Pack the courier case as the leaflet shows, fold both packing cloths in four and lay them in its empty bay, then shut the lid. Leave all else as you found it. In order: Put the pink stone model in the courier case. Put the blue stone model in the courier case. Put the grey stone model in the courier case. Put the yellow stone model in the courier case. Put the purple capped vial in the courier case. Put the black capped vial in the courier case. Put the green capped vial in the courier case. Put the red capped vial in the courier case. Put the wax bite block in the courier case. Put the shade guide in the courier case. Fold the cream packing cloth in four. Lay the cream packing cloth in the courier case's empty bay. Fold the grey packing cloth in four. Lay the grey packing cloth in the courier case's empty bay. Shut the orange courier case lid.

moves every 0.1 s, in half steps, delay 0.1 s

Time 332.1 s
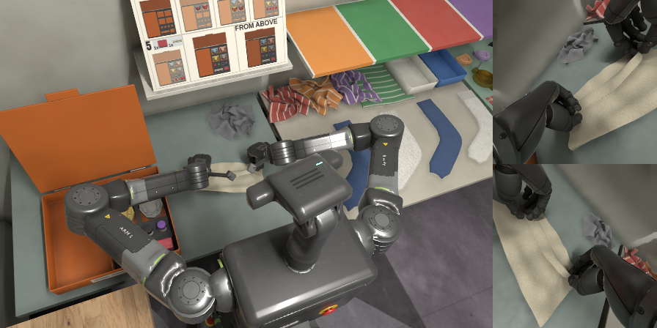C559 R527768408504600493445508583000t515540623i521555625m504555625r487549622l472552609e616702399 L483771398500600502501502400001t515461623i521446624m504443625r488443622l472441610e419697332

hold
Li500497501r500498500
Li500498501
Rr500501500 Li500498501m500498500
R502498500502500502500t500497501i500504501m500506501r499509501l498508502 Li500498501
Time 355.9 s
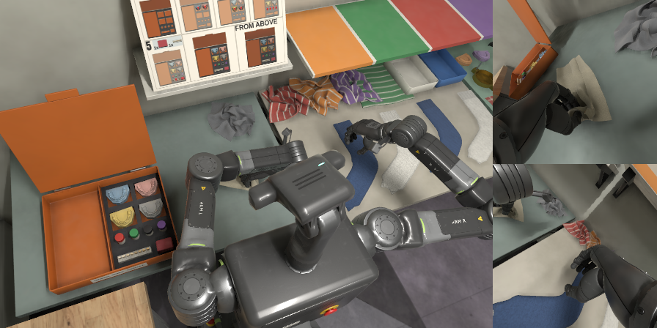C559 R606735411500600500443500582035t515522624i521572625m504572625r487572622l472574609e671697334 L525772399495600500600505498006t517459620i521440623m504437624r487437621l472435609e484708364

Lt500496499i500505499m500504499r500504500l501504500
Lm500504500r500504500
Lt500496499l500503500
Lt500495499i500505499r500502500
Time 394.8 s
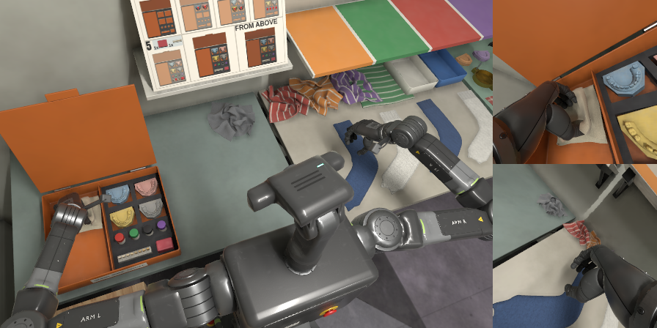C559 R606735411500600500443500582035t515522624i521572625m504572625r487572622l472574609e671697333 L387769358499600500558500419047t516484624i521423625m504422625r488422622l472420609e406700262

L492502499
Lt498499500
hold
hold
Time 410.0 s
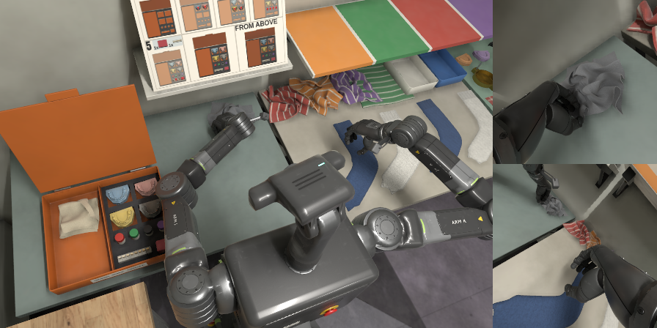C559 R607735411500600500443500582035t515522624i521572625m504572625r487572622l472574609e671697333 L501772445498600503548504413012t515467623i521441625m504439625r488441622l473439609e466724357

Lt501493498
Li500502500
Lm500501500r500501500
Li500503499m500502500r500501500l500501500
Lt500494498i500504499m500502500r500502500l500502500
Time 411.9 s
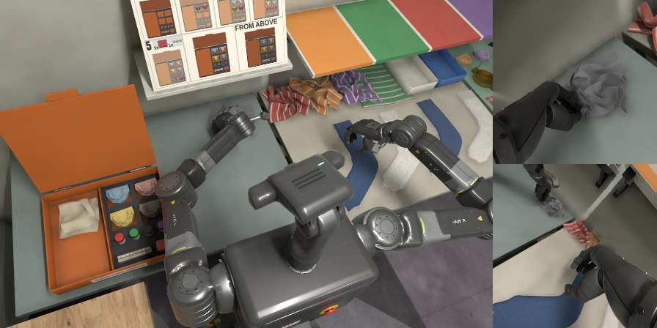C559 R606735411500600500443500582035t515522624i521572625m504572625r487572622l472574609e671697333 L501771445497600503548504413000t516458622i522445625m505447624r488450621l472448609e465723357

L497484492t501491497i499509497
L495484492r500501500l500501500
L495484492t501490497m500501500
L495484490i499510497r500501500l500501500
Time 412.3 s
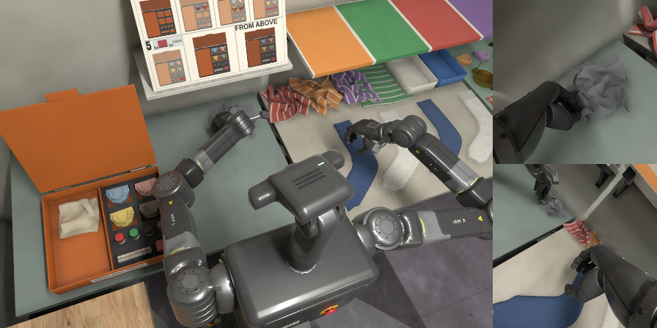C559 R606735411500600500443500582035t515522624i521572625m504572625r487572622l472574609e671697333 L500768444497600503548504413000t515457623i522445626m504449623r488451621l472449609e464723357

L497486492t501490496r500501500
Lm500502500r500501500l501502500
Lt502490496i498511496r500502500
Lr500501500
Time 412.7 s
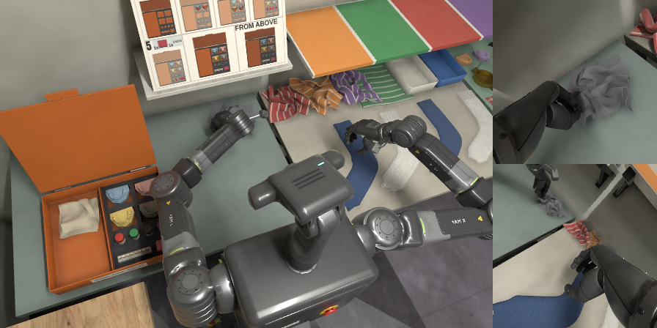C559 R606735411500600500443500582035t515522624i521572625m504572625r487572622l472574609e671697333 L500766443497600503548504413000t515455622i522448625m504449624r488452621l472450609e462722356

Lm500503499l500501500
L498498498
L498500498500502500500t502495498i500506497m500500499r500498501l499498500
L498502496500506500500t501507501i500495500m500490501r499487502l498491501
L500504494500510500500t501521503i500484501m500484501r499478501l498479501
L500506494500510500500t501525503i501480501m500481501r500477500l500478500
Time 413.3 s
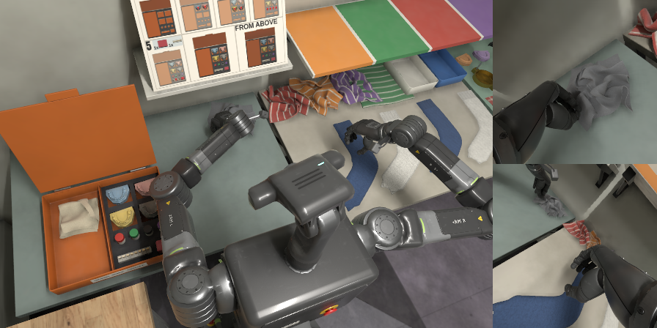C559 R606735411500600500443500582035t515522624i521572625m504572625r487572622l472574609e671697333 L500766442497600503547504412000t514456622i521447625m504447624r487450622l472449609e462723356

L500506496500508500500i500483500m500484500
L500506496500506500500t500510500r501491499l501491499
L500508498502504498500l501494499
L500510498
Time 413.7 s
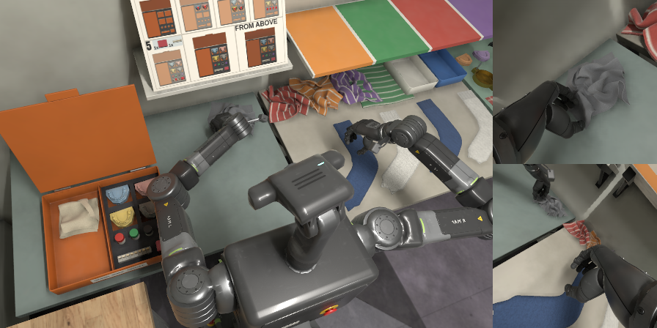C559 R606735411500600500443500582035t515522624i521572625m504572625r487572622l472574609e671697333 L500768442497600503541504409037t515480625i521427626m504427625r487427622l472427609e460724355

L498508498500500500500l501498500
L498508498
L498508498
L498506498
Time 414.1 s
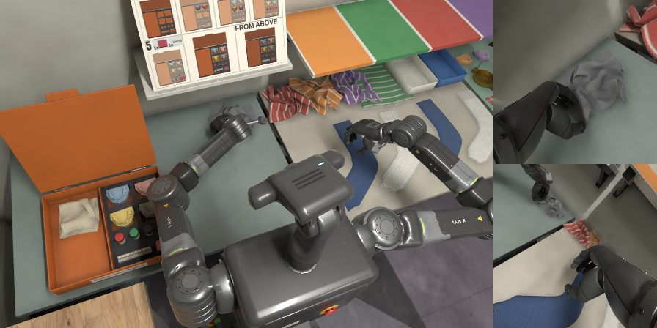C559 R606735411500600500443500582035t515522624i521572625m504572625r487572622l472574609e671697333 L500770442498600503540504409040t515481624i521426625m504425625r488425622l472423609e460725355

L498504498
L498506500
L498506500
L498506498
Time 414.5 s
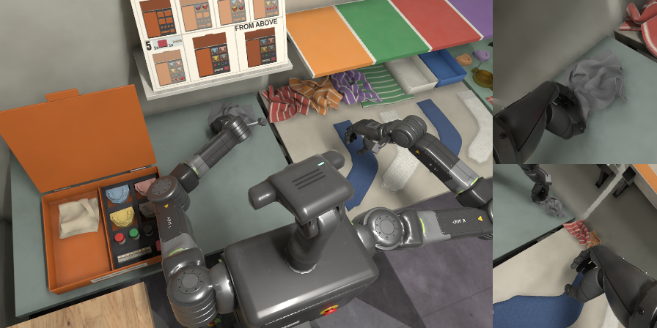C559 R606735411500600500443500582035t515522624i521572625m504572625r487572622l472574609e671697333 L500771442498600503540504409040t515481624i521426625m504425625r488425622l473423609e460725355

hold
hold
Lt500497500i500503500m500502500r500503500l500502500
Lt500495500i500505500m500505500r500505500l500505500
Li500505500r500505500
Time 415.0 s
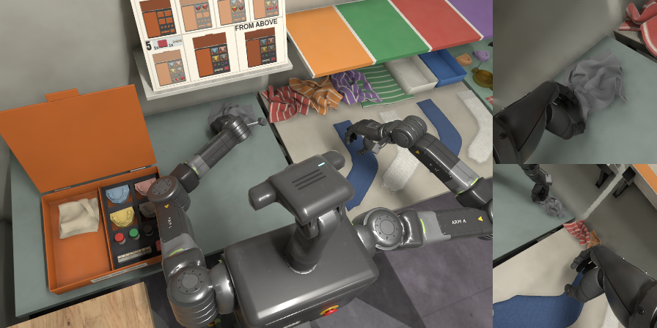C559 R607735411500600500443500582035t515522624i521572625m504572625r487572622l472574609e671697333 L500771442498600503540504409038t515481624i521427625m504426625r488426622l473424609e460725355

Li500504500m500505500r500505500l500505500
Lt501496500
Lt501498500m501500500r500505500l500505500
Lt501493499i500503499m500501500r500505500l500506500
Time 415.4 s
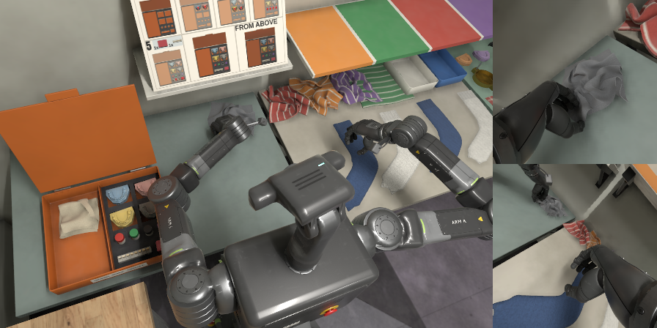C559 R607735411500600500443500582035t515522624i521572625m504572625r487572622l472574609e671697333 L500771442498600503540504409030t514477624i521432625m504432625r488432622l472430609e461725355

Lt501489498i500506499m500502500r500505500
Lm500503499
Li500504499r500502500l500502500
Lt501496499i500503499m500503499r500502500l500502500
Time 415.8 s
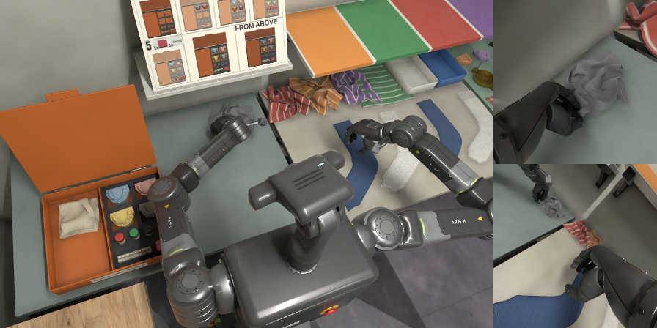C559 R606735411500600500443500582035t515522624i521572625m504572625r487572622l472574609e671697333 L500772442498600503540504409017t515468623i521437624m504434625r488437622l472435609e460726355

Lm500502500r500502500l500502500
Li500502500r500502500l500502500
Lt500498500m500501500
Lm500501500r500501500
Li500502500m500502500r500501500l500501500
Lt500499500r500502500l500502500
Lt500498500i500502500m500502500
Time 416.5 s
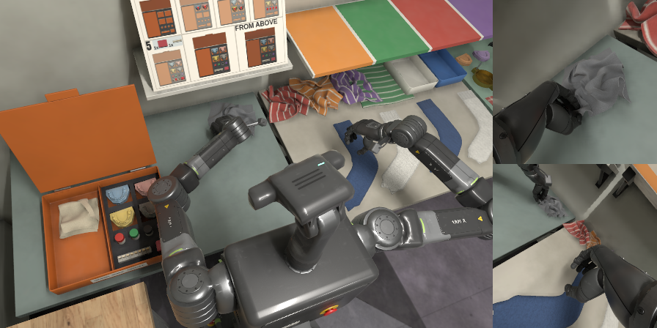C559 R606735411500600500443500582035t515522624i521572625m504572625r487572622l472574609e671697333 L500772442498600504540504409009t516464622i521441624m504437624r488440622l472438609e460726354

Li500502500r500502500l500502500
hold
Lt500498500i500502500m500501500r500502500l500502500
Lm500502500
Li500502500
Lt500498499m500502500r500502500l500501500
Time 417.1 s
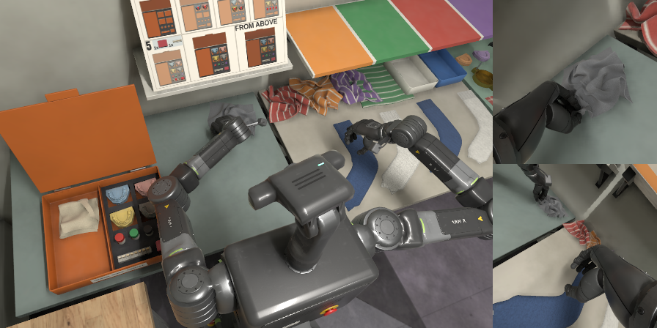C559 R606735411500600500443500582035t515522624i521572625m504572625r487572622l472574609e671697333 L500772442498600504540504409005t516462622i521443624m504440624r488443622l472442609e460726354

Lt500497499i500503499l500501500
L498500498
Lm500501500
Li500502500
L500498498l501501500
Lm500501500
Li500503499r500501500
Lt501497499m500501500l500501500
L498500498
hold
L498498498
L498496498m500501500
hold
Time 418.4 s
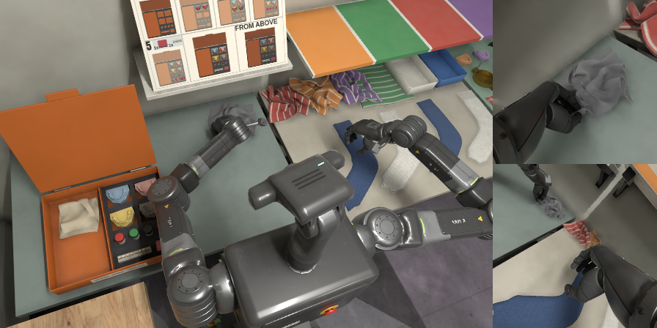C559 R606735411500600500443500582035t515522624i521572625m504572625r487572622l472574609e671697333 L500772442498600503540504409002t516461622i521445624m504442624r488446622l473444609e460726354

L498494500t500497500
L498492500
L498488498r500501500
L496486496t500496499i500503499m500501499l500501500
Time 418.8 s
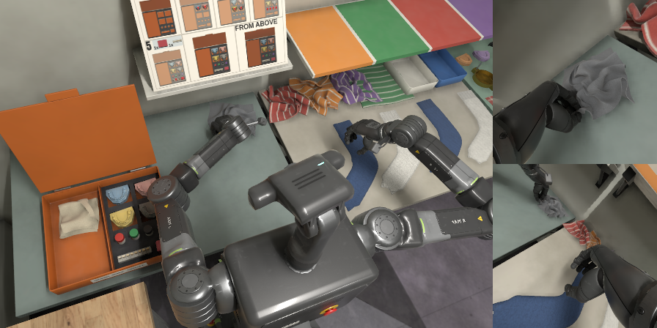C559 R606735411500600500443500582035t515522624i521572625m504572625r487572622l472574609e671697333 L500771442498600503540504409002t516461622i521445624m504442625r488446622l473444609e460725355

L494484494m500502500
L496484494r500501500
L496484494
L497484492i499504499l500501500
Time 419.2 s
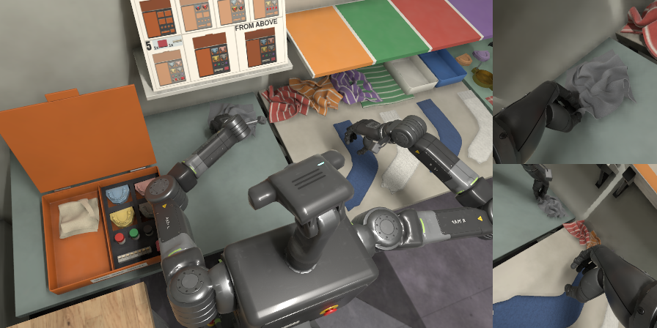C559 R606735411500600500443500582035t515522624i521572625m504572625r487572622l472574609e671697333 L499768441498600503541504409001t516460623i521445624m504443625r488447622l472445609e459725354

L498488494t500496499
Lr500501500
Lt500495499i500504499m500502499
hold
R494498500t500497500i500503500m500503500r500503500l500503500 L496498498500502500500i500505499l500501500
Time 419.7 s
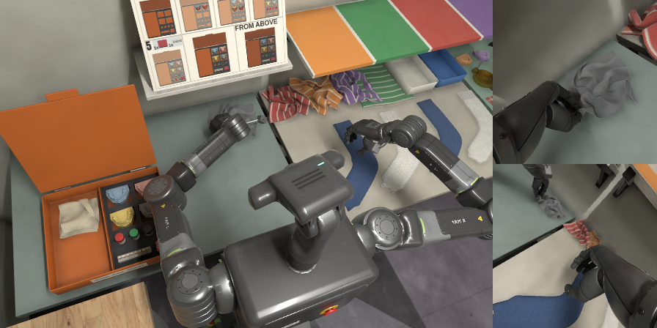C559 R606735411500600500443500582035t515522624i521572625m504572625r487572622l472574609e671697333 L499766440498600503540504409001t515461623i521445625m504443625r488448622l472446609e458724354

R472506506500496500500 L491496491500508500500t501494498m500502499r500501500e482494495
R447514514500492500500i500502500 L483494485500512500500
R433516518500492500500t500499500 L477492484500514500500m500503499l500501500
R431514517502492500500 L477492482500516498500
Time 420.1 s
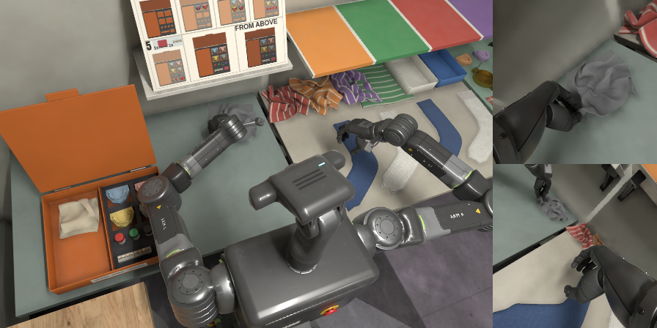C559 R599737414500600499440500580040t515519624i521574625m504575625r487575622l472577609e670696339 L497766438498600504535504406001t516461623i521445625m504444625r488449622l472447609e454723353

R435516516502492500500 L479492483500516498500
R437516516502492500500 L481492481500516500500i500505498
R439516516500492500500 L481492481500516500500
R439514516500492500500 L479492483500516500500
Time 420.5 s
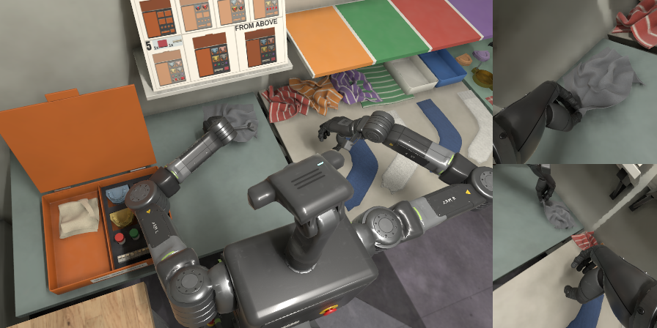C559 R585741418500600500435500576040t515519624i521574625m504575625r487575622l472577609e666693352 L493764435498600504523504403001t516461623i521445625m504444625r488449622l472448609e447724349

R439514518502492502500 L479494483500516500500
R437514518502492502500 L479494483500516500500
R439514518502492500500 L479494483500514498500
R441514518502492500500 L479494483500514498500
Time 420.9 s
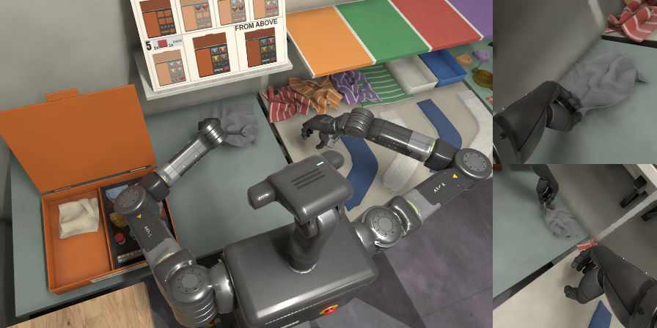C559 R572744422499600500431499572040t515519624i521574625m504575625r487575622l472577609e659692365 L489763431499600504512504401001t516461623i521445625m504444625r488449622l472448609e440723345

R445516516502492502500 L479498481500514500500
R447516514502492502500e467496542 L479498481500514500500
R449516515502492502500 L479498481500514500500
R449516517502492500500 L479498481500514500500
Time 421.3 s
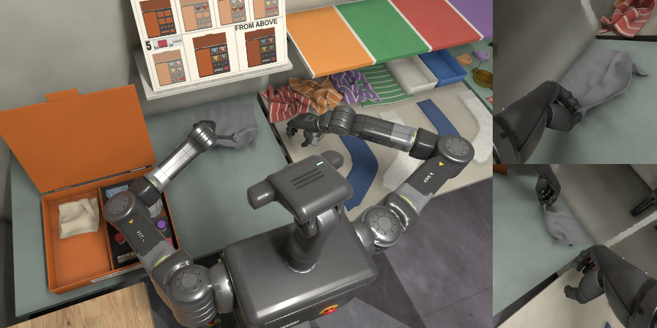C559 R561748426498600501426498567040t515519624i521574625m504575625r487575622l472577609e652692376 L484763428499600504502504400001t516461623i521445625m504444625r488449622l472448609e435723340

R449518517502490500500 L481498481500514500500e475490480
R449518519502490502500 L481498481500514500500
R451518517502492502500 L479496481500514500500
R451516515502492502500 L479498481498514498500
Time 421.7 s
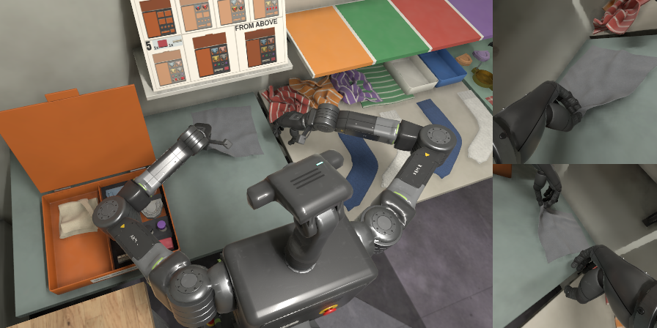C559 R550753430498600501422497562040t515519624i521574625m504575625r487575622l472577609e643693385 L481763424499600504491504401001t516461623i521445625m504444625r488449622l472448609e429722336

R449516515502490502500 L479498481500514498500
R453514515502492500500 L481498481500514500500
R471508508502496500500 L489498487500510500500
R490502501
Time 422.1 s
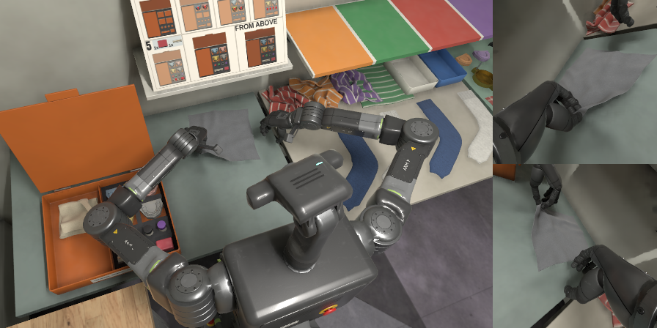C559 R540757434497600502418497557040t515519624i521574625m504575625r487575622l472577609e634695391 L476763420500600504481504402001t516461623i521445625m504444625r488449622l472448609e425721331

hold
hold
hold
hold
R485504487
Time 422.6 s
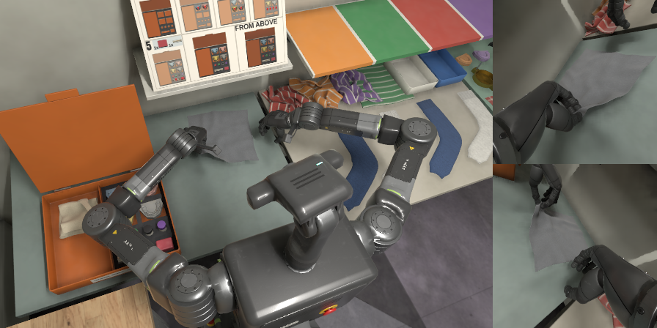C559 R539757434497600502418496557040t515519624i521574625m504575625r487575622l472577609e633695392 L477763420501600504480504402001t516461623i521445625m504444625r488449622l472448609e424721331

R471512478
R464518474
R466518474
R466518472
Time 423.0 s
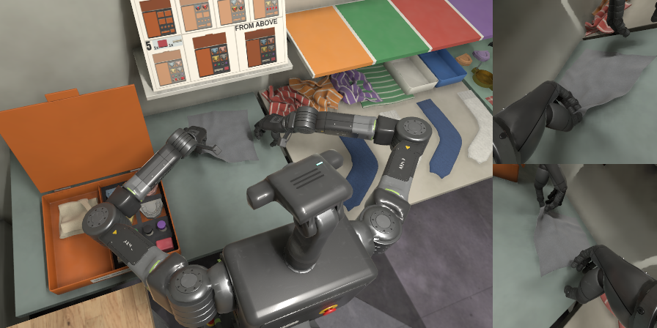C559 R534759430497600502418496557040t515519624i521574625m504575625r487575622l472577609e630697393 L476763420501600504480504402001t516461623i521445625m504444625r488449622l472448609e424721331

R466518472
R471520478e473508512
R479520483
R487516489
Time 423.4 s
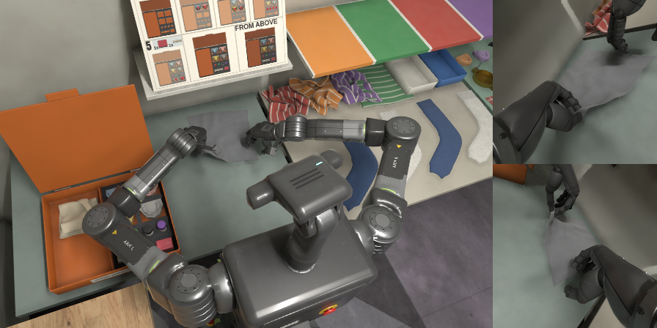C559 R528764425497600502418496557040t515519624i521574625m504575625r487575622l472577609e625699396 L476763420501600504480504402001t516461623i521445625m504444625r488449622l472448609e424721331

R491516491
R494514494
R494512494
R496506496
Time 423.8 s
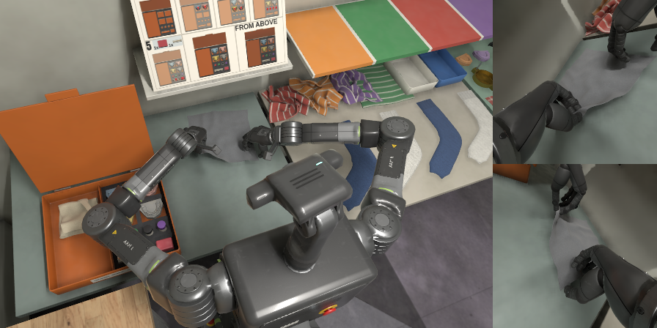C559 R525768424497600502418496557040t515519624i521574625m504575625r487575622l472577609e622701397 L476763420501600504480504402001t516461623i521445625m504444625r488449622l472448609e424721331

R498502498
hold
hold
hold
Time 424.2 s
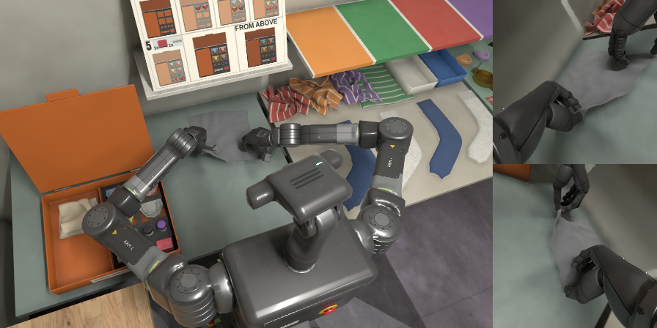C559 R525769423497600502418496557040t515519624i521574625m504575625r487575622l472577609e622702397 L476763420501600504480504402001t516461623i521445625m504444625r488449622l472448609e424721331

hold
hold
R502498498
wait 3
R500500496
R498502496
R498506498
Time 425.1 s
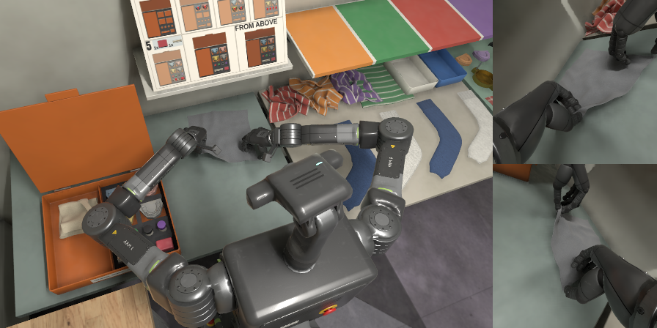C559 R525769423497600502418496557040t515519624i521574625m504575625r487575622l472577609e622702397 L476763420501600504480504402001t516461623i521445625m504444625r488449622l472448609e424721331

R498506498
R500506498
R500504498
hold
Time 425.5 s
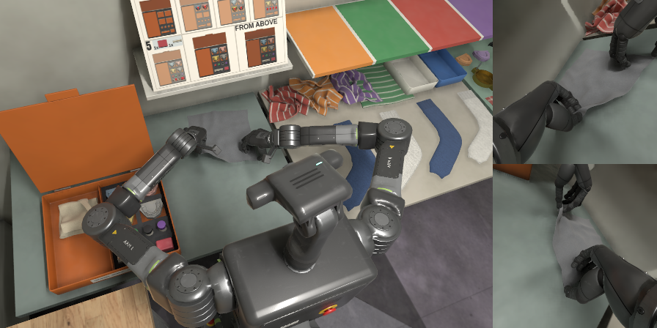C559 R525771423497600502418496557040t515519624i521574625m504575625r487575622l472577609e622703397 L476763420501600504480504402001t516461623i521445625m504444625r488449622l472448609e424721331

hold
R500502498t500505500i500495500m500496500r500494500l500495500
L500498498
Ri500495500m500496500
Rt500504500i500497500m500496500r500497500l500496500
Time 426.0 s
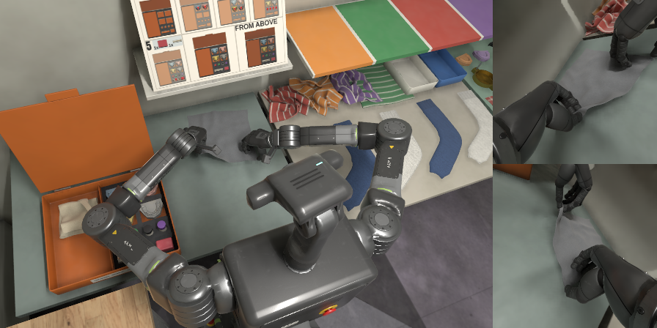C559 R525771423497600502418496557035t515522624i521571625m504572625r487571622l472573609e621703397 L476763420501600504480504402001t516461623i521445625m504444625r488449622l472448609e424721331

Ri500498500
Rm501500500r500495500l500495500
Rt501507499i500496499m500499500r500495500l500495500
Rt501510498i500494499m500498500
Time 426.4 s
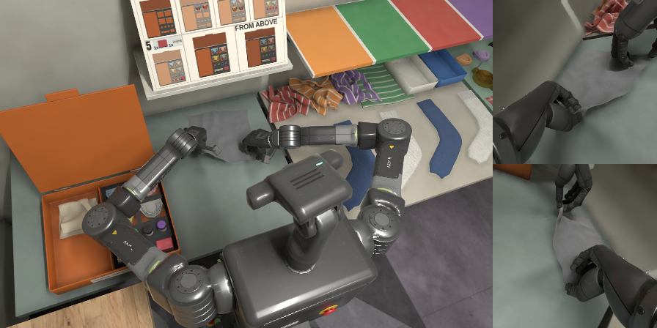C559 R525771423497600502418496557029t515524624i521568625m504568625r487567622l472569609e621703397 L476763420501600504480504402001t516461623i521445625m504444625r488449622l472448609e424721331

hold
Rt501506499i500496500m500497500r500498500l500498500
Ri500497500r500497500l500497500
Rt500503500m500497500
